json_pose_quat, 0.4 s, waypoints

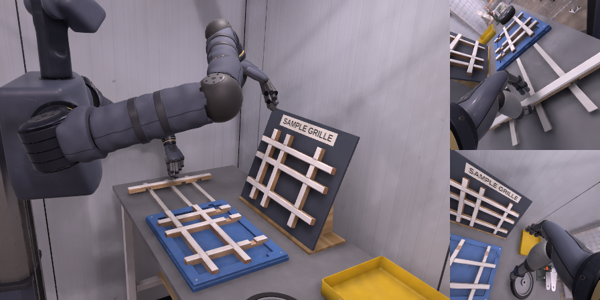R 554 11 492, 0 0 -100, 100 0 0, 96, tips 15 -12 123, 21 106 124, 4 106 125, -13 107 122, -28 104 102. L 392 590 48, 0 0 -100, -24 97 0, 30, tips 15 -24 124, 24 -69 126, 6 -69 126, -10 -40 66, -22 -39 60. Camera 209 -969 712, 25 91 -33, 97 -26 3
{"right": {"position": [0.554, 0.011, 0.492], "rotation": [0.000, 0.707, 0.707, 0.000], "gripper": 0.096, "thumb": [0.015, -0.012, 0.123], "index": [0.021, 0.106, 0.124], "middle": [0.004, 0.106, 0.125], "ring": [-0.013, 0.107, 0.122], "little": [-0.028, 0.104, 0.102]}, "left": {"position": [0.392, 0.590, 0.048], "rotation": [0.000, -0.119, 0.993, -0.002], "gripper": 0.030, "thumb": [0.015, -0.024, 0.124], "index": [0.024, -0.069, 0.126], "middle": [0.006, -0.069, 0.126], "ring": [-0.010, -0.040, 0.066], "little": [-0.022, -0.039, 0.060]}}

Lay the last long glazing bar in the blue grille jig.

{"left": {"position": [0.389, 0.589, 0.034], "rotation": [-0.003, -0.123, 0.992, 0.003], "middle": [0.006, -0.070, 0.126], "little": [-0.021, -0.039, 0.059]}}
